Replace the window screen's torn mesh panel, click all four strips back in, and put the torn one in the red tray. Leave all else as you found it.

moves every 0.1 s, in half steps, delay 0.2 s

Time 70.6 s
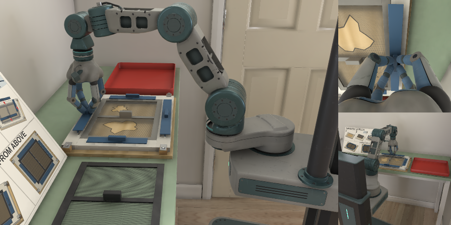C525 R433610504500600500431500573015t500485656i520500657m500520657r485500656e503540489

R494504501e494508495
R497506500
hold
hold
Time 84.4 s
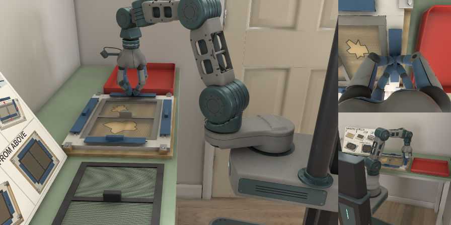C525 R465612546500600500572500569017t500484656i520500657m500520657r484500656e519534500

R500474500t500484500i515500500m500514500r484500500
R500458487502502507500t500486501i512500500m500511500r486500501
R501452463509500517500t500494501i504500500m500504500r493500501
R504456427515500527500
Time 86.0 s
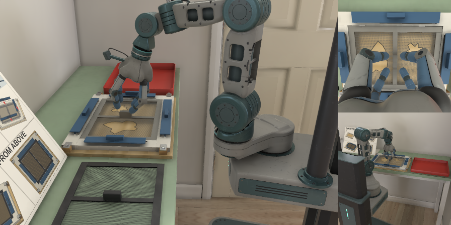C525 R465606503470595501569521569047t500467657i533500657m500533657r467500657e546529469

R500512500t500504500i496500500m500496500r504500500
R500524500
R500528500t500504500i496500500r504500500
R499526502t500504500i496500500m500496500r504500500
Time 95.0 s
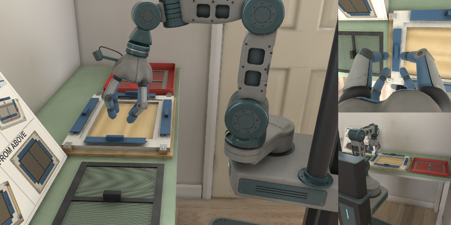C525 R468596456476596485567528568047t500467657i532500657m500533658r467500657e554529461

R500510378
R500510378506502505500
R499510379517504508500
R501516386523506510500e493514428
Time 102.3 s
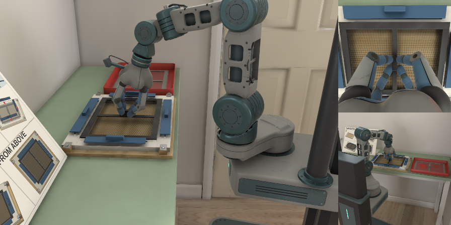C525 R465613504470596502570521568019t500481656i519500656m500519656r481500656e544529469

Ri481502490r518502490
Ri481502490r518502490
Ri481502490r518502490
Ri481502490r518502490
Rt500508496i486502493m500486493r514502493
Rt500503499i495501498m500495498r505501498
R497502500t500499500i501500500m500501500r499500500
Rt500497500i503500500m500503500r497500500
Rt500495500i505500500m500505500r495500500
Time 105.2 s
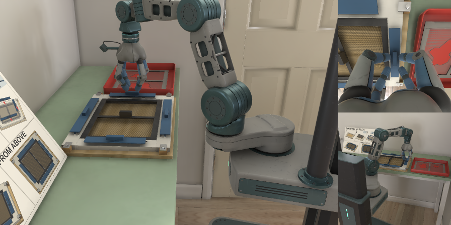C525 R465606546500600500573500569037t500472658i528500658m500528658r472500658e519535499

R498528499t500505500i494500500m500495500r505500500
R500518500t500505500i494500500m500494500r506500500
R500510500t500505500i494500500m500495500r505500500
Rt500505500i494500500m500494500r506500500
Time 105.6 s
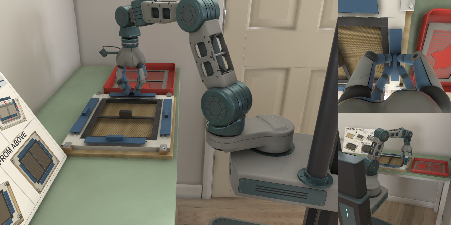C525 R465611546500600500571500570025t500478658i521500658m500522658r478500658e518536499

Rt500501499i498500499m500498499r502500499
Rt500508495i486500492m500487493r514500493
Rt500516490i474500484m500475485r525500485
Rt500521487i467500478m500468479r532500479
Rt500520489i469500480m500470481r530500480
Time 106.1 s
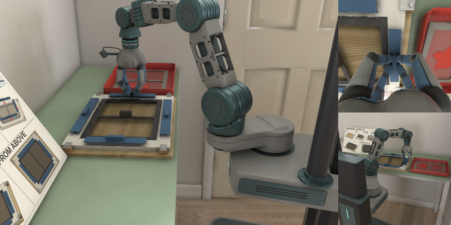C525 R465611546500600500571500570018t500481657i518500657m500519657r481500657e518536499

Rt500519490
R500496500r529500481
R500492500
R502494494500502500500
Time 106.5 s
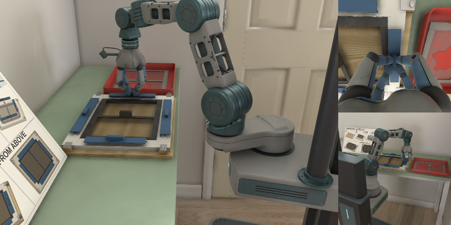C525 R465612546500600500571500570016t500483656i517500657m500517656r482500656e518536499

R504498488
R503500487500502500500
R500500490
hold
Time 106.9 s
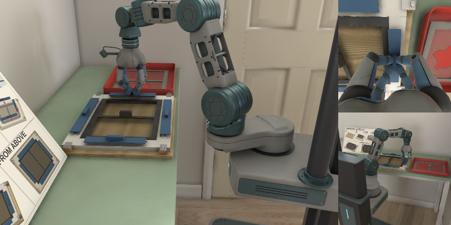C525 R465611544500600500572500569016t500483656i517500657m500517656r482500656e519535498

hold
hold
R502500501503500500500
R500502503
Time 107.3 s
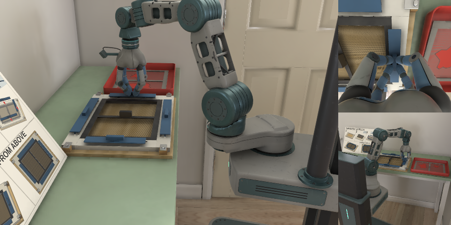C525 R465611543500600500572500569016t500483656i517500657m500517656r482500656e519535497

R499506502
R499508502
R500510500
R501510498
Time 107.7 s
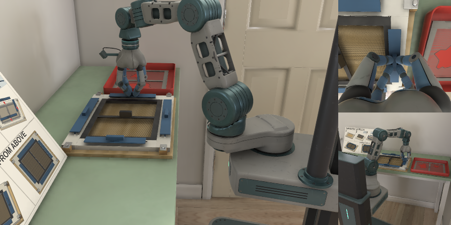C525 R465612544500600501572499569016t500483656i517500657m500517656r482500656e519535497

R502510501
R500510500
hold
hold
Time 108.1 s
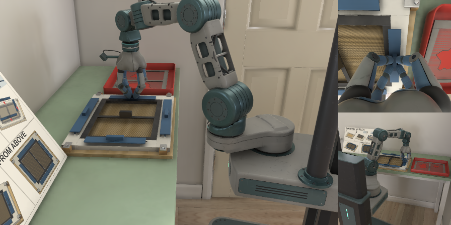C525 R465613544500600501572499569015t500483656i517500657m500517656r482500656e519535497

R500502500
R500498500
R500496500
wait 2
R500498500t500509495i484500491m500484491r515500492
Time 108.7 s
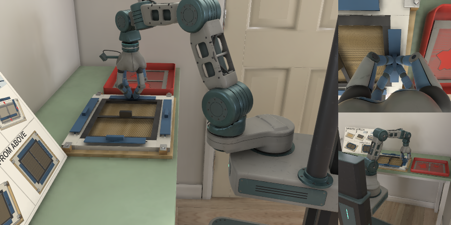C525 R465613544500600501572499569019t500481656i519500657m500519657r481500657e519535497

Rt500500499i501500500m500501500r501500500
Rt500498500i502500500m500502500r498500500
R500496500t500496500i504500500m500504500r496500500
R500484500t500493501i508500500m500508500r493500500
R501468498502502501500t500491501i509500500m500509500r491500500
R501454486503502505500t500494501r494500500
R500448467507500511500i503500500m500503500
R502454436512498520500
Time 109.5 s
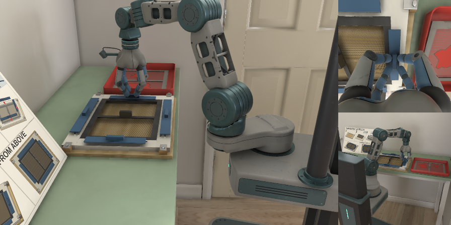C525 R465609543499600502573499568035t500473657i527500657m500527657r474500657e521534495

R502468407516498528500i499500500
R501478389513500528500
R501482383506500525500
R499486385498498516500
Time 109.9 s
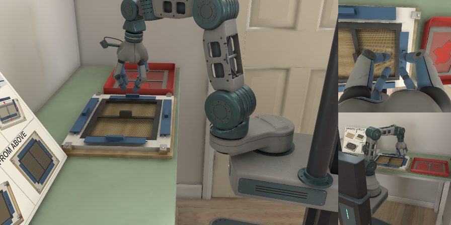C525 R465601531486599510572503569038t500472657i528500657m500528657r472500657e531530482

R499490385491498508500
R498498384488498503500
R498504384487498500500
R498508384488498496500
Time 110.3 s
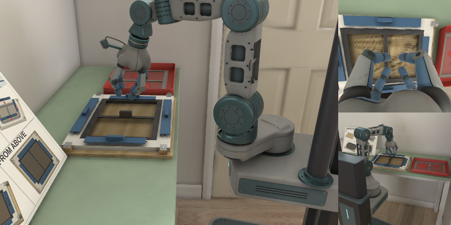C525 R464598507473596510571512569038t500472657i528500657m500528657r472500657e546529468

R497512385487498487500
R494516388490498477500
R493518393494498469500
R495520407498500470500
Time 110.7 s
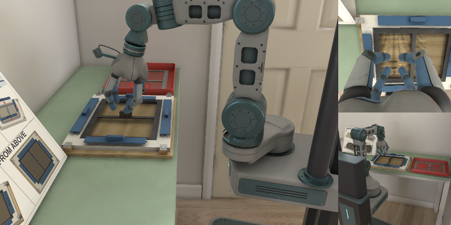C525 R464600479479598501571515569038t500472657i528500657m500528657r472500657e546529464

R496522431500500474500
R498524460501500483500e461512485
R497524485
R500514497
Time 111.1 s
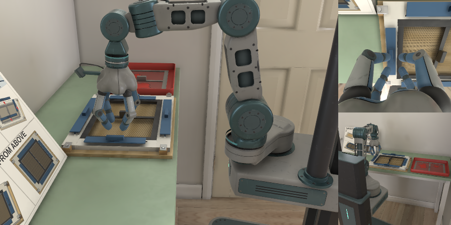C525 R463604461499600500573501569038t500472657i528500657m500528657r472500657e535531461

hold
hold
R500500500
hold
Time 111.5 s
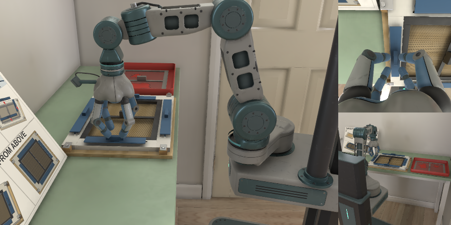C525 R463607460500600500573500569038t500472657i528500657m500528657r472500657e534532461

R497506500t500504500i496500500m500496500r504500500
R493518502500498500500
R490524503t500504500i496500500
R493522502t500504500i496500500m500496500r504500500
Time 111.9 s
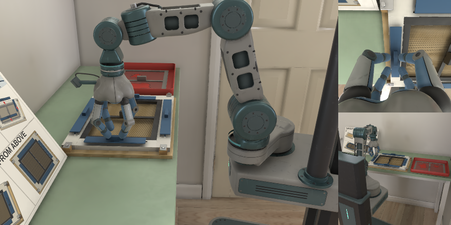C525 R462608460500600500572500569032t500475657i525500657m500526657r474500657e533532461

R499514502t500504500i496500500m500496500
Rt500504500i496500500m500496500r504500500
Rt500505500i496500500m500496500r504500500
Rt500505500i501500500m500496500
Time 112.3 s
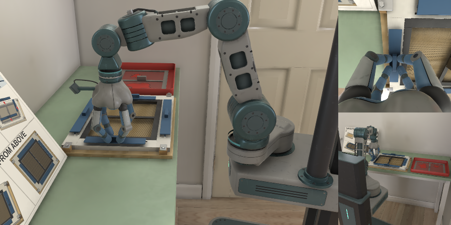C525 R462611461500600500572500569024t500479657i521500657m500522657r478500657e532532461

Rt500499500i501500500m500496500r499500500
Rt500504498i494500498m500495498r505500498
Rt500512494i481500491m500484491r517500491
Rt500520489i471500483m500474484r528500484
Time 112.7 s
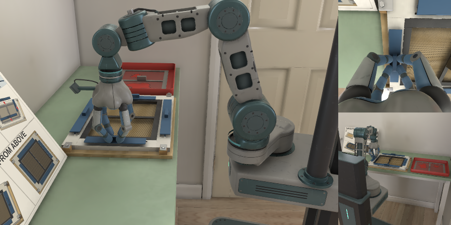C525 R462611461500600500572500569020t500480658i521500657m500519658r479500657e532532461

R500498500t500521488i469500480m500471481r531500481
R500494500i470500481r529500482
R500494503
R503496510
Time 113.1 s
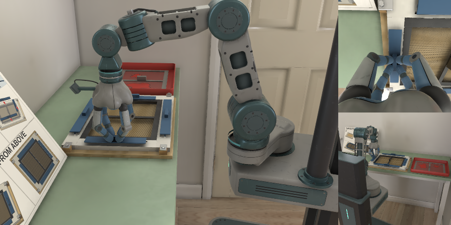C525 R462611461500600500572500569015t500483656i518500656m500517656r482500656e532532461

R504498514
R506500512
R504500508
hold
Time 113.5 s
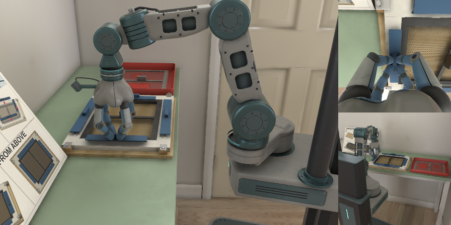C525 R462611463500600500572500569015t500483656i518500656m500517656r482500656e533532461

hold
R500500500500502500500
hold
hold
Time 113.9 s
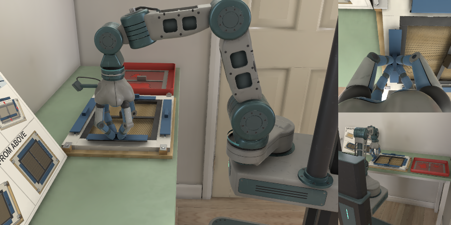C525 R463611463500600500572500569015t500483656i518500656m500517656r482500656e533532462

R499502502500498500500
R499504502502496501500
R499506502
R500508500
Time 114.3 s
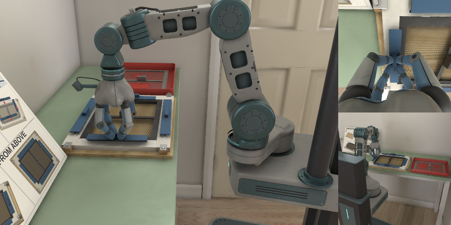C525 R462611464500600500572500569015t500483656i518500656m500517656r482500656e533532462

R500510500
R502512501
R502510501
R500510500
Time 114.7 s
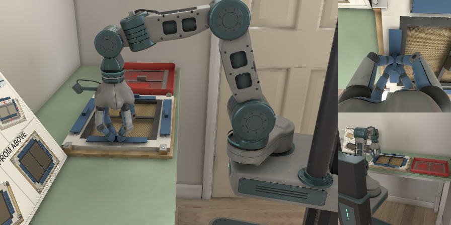C525 R462613464499600501572500570015t500483656i518500656m500517656r482500656e533532461

hold
R500508500
hold
hold
R500502500
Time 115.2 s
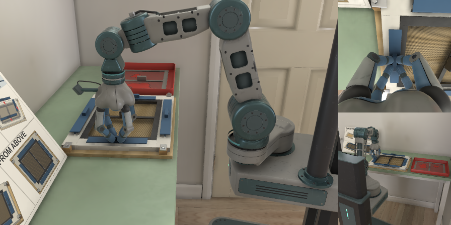C525 R462614464499600501572500570015t500483656i518500656m500517656r482500656e533532461

R500498500
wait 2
Rt500515493i477499487m501478488r522499488
R500500500t500505497i492500496m500492496r508500496
Rt500499500i501500500m500501500r499500500
R500498500t500497500i503500500m500503500r497500500
R500482500t500495500i505500500m500505500r495500500
R498464503499498502500t500491500i508500500m500509500r492500500
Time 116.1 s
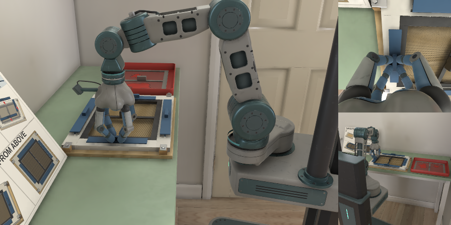C525 R462613464499600501572500570020t500481657i520500657m500519657r480500657e533532461

R490446515501488508500i508500500r492500500
R478444531502474517500t500495501i505500501m500505501r495500501
R466456547507456523500
R460476557512444527500r500500501
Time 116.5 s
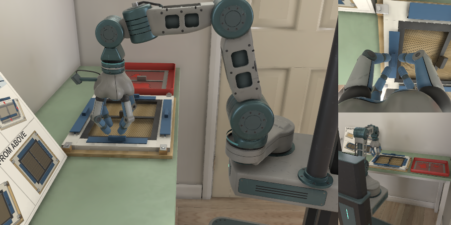C525 R460604467493600501565504576036t500472657i528500657m500527657r472500657e536531463

R457488558517436524500
R457490558519434518500i499500500
R457494555521432509500
R457498555523432503500
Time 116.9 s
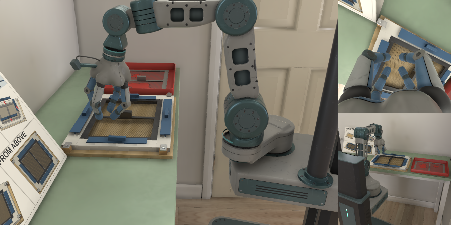C525 R451600479476597504525502597038t500472658i528500658m500528657r472500658e537530466

R457502555522432495500
R455506556518432486500
R454508558512432479500
R451512558507436472500e401534552
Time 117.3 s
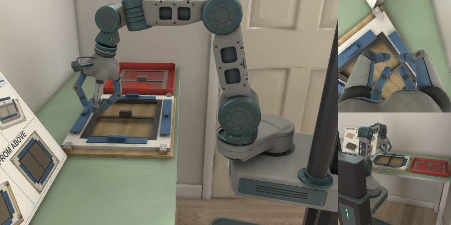C525 R442600490477597507475487596037t500472658i528500658m500528657r472500658e527531472

R453516557501442470500e390546558
R458522551495452471500
R473524535496470479500
R488526519497488490500
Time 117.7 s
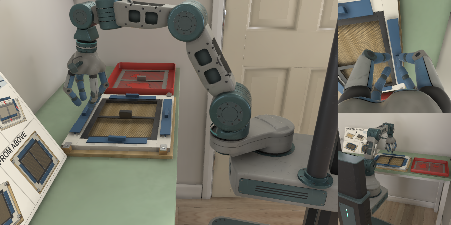C525 R432603502496600501436496576037t500472658i528500658m500528657r472500658e506540485

R499516502
R499506502500500500500
R500500500
hold
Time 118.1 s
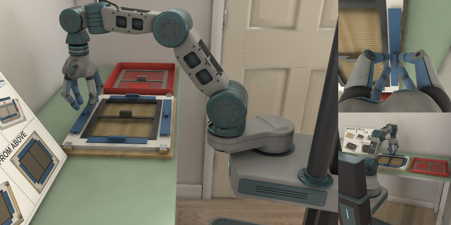C525 R431606504500600500431500573037t500472658i528500658m500528657r472500658e501543487

hold
R502512501t500505500i495500500m500495500r505500500
R506524502
R506526502t500505500i494500500m500495500r505500500
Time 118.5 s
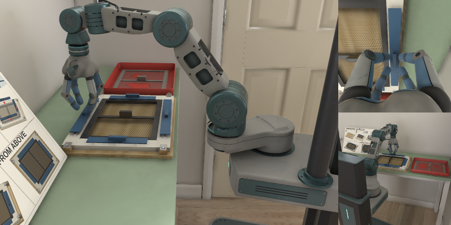C525 R431607504500600500431500573036t500473658i527500658m500527657r473500658e501543487

R502518501t500505500i494500500m500495500r505500500
R500510500t500505500i495500500m500495500r505500500
Rt500505500i499500500m500495500r505500500
Rt500501500m500495500r506500500
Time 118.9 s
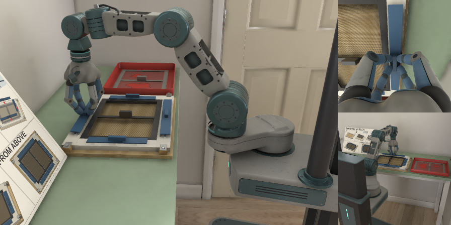C525 R432611504500600500431500573024t500479658i521500658m500522658r478500658e502543487

R500502500500498500500t500508496i487500494m500488494r512500494
R500502500t500515491i475500486m500477486r523500486
Rt500521487i466500478m500469478r531500478
Rt500515492i475500486m500477486r523500486
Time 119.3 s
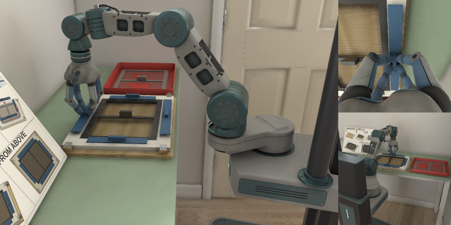C525 R432611504500600500431500572017t500482657i519500657m500518657r482500657e502543487

Rt500512493i478500487m500480488r520500488
R500496500t500512494
R500492500
R507494501
R513498500
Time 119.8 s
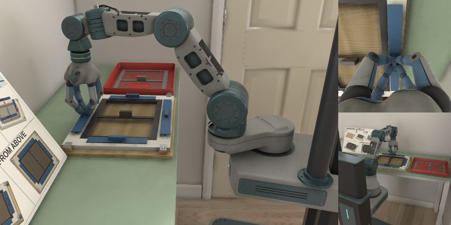C525 R432611504500600500431500572016t500483656i518500657m500518657r483500657e502543487

R514500498
R510500497500502500500
R506500499
hold
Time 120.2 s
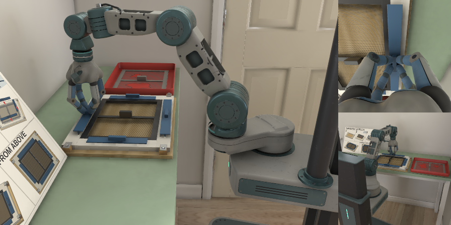C525 R434611504500600500431500572016t500483656i518500657m500518657r483500657e504541486

hold
R497502500
R496504499
R496506499
